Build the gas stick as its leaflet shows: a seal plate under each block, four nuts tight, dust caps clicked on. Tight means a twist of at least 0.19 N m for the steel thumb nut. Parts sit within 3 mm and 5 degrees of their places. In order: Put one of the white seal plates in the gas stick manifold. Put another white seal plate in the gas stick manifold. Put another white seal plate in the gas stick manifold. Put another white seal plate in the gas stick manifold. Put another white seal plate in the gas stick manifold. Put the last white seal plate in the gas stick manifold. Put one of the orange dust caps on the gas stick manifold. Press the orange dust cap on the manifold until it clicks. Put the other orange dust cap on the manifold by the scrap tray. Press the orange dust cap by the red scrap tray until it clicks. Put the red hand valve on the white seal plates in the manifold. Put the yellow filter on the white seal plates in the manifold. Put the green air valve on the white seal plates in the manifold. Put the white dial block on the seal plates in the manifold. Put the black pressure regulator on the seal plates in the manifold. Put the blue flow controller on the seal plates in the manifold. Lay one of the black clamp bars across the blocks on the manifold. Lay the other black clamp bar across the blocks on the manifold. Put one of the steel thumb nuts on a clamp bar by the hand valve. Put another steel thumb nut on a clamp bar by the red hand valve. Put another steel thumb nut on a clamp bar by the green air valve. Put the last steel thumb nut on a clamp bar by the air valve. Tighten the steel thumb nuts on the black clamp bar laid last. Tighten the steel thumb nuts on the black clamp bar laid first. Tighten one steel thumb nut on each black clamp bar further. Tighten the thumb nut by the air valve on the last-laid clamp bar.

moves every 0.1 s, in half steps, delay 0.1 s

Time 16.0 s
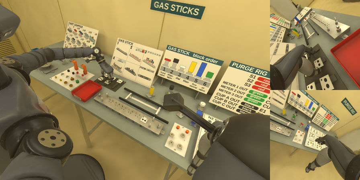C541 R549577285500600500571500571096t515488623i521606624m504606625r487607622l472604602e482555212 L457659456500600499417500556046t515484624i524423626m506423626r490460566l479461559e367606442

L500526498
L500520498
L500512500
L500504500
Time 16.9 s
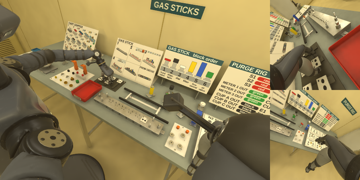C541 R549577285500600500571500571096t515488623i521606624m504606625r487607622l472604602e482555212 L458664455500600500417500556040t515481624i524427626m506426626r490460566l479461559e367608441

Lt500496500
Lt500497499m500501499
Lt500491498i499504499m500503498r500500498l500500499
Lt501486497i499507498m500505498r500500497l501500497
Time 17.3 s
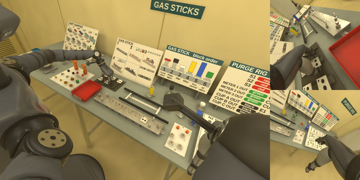C541 R549577285500600500571500571096t515488623i521606624m504606625r487607622l472604602e482555212 L458664455500600500417500556035t515480625i524429626m506429626r490460566l479461559e367608441

L500496500m500506498
L503480497t501486497i499508498m500507498r500500497
L507464489r500500497l501500498e501478506
L523466466l500500498
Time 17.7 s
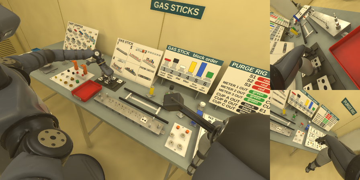C541 R549577285500600500571500571096t515488623i521606624m504606625r487607622l472604602e482555212 L458661455500600500417500556033t515478624i524430625m506430625r490460562l479461556e367606442

L541478440r500500497l500500498
L554490423500498500500l500500498
L559492420r500499497l500499498
L557494417
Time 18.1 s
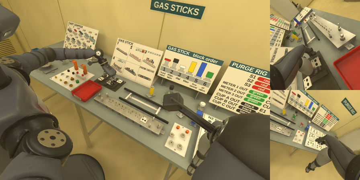C541 R549577285500600500571500571096t515488623i521606624m504606625r487607622l472604602e482555212 L467657441500600500416500555033t515478624i524430625m506430625r490460559l479461554e373606442

L557496417e548500497
L557496417498498500500r500499498l500499499e552498496
L557494417
L557496417500498500500
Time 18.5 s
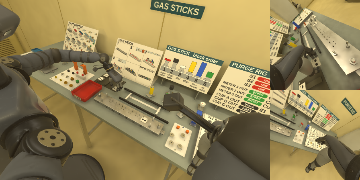C541 R549577285500600500571500571096t515488623i521606624m504606625r487607622l472604602e482555212 L480655424500600500416500554033t515478624i524430625m506430625r490459557l478459552e384606441

L558496415r499499499l500499499
L558494415
L557494417500498498500e569498480
L557496419e567494477
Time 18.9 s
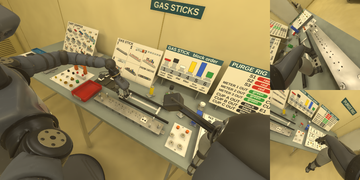C541 R550577285500600500571500571096t515488623i521606624m504606625r487607622l472604602e482555212 L493654405499600500415500553033t515478624i524430625m506430625r490458556l478458551e399607437

L557496417500498500500
L557494417
L557494417
L555496419500498498500
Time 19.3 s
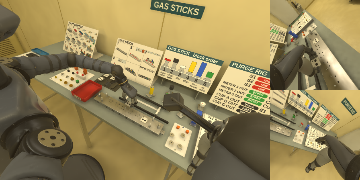C541 R550577285500600500571500571096t515488623i521606624m504606625r487607622l472604602e482555212 L506654387499600500415499552033t515478624i524430625m506430625r490458556l478458551e415606430

L551498426
L535508451
L516518475e518502484
L504516491
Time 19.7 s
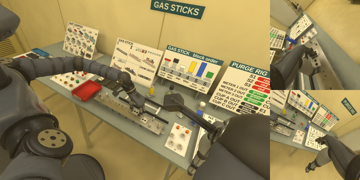C541 R550578285500600500571500571096t515488623i521606624m504606625r487607622l472604602e482555212 L515654374499600500414499552033t515478624i524430625m506430625r490458556l478458551e424607423

hold
hold
hold
L502506500500498500500
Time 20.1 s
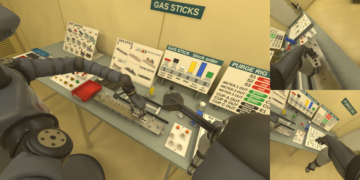C541 R549577285500600500571500571096t515488623i521606624m504606625r487607622l472604602e482555212 L516656373500600500414500551033t515478624i524430625m506430625r490458556l478458551e425607422

L502512500
L500516500498498500500
L500514500
hold
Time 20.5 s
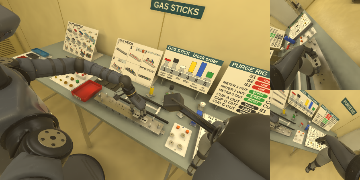C541 R550578285500600500571500571096t515488623i521606624m504606625r487607622l472604602e482555212 L516659373500600499414500550033t515478624i524430625m506430625r490458556l478458551e425609422

L500502500
hold
hold
Lt501490498i500506499m500505499r500499500
Lt500496500i500502500m500502500
